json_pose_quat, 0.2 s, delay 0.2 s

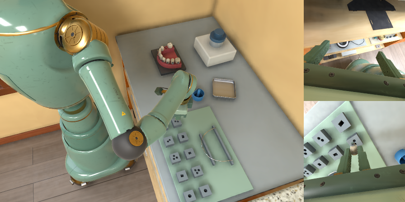R 203 -486 971, 0 0 -100, 81 59 0, 16. L 267 32 804, 32 -69 -65, -86 -50 11, 110. Base. Camera -229 -713 1787, 42 36 -83, 64 -77 -1
{"right": {"position": [0.203, -0.486, 0.971], "rotation": [0.000, -0.452, -0.892, 0.001], "gripper": 0.016}, "left": {"position": [0.267, 0.032, 0.804], "rotation": [0.249, 0.800, -0.431, 0.336], "gripper": 0.110}, "base": [0.000, 0.000, 0.000]}

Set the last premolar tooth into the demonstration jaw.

{"right": {"position": [0.203, -0.486, 0.972], "gripper": 0.000}}
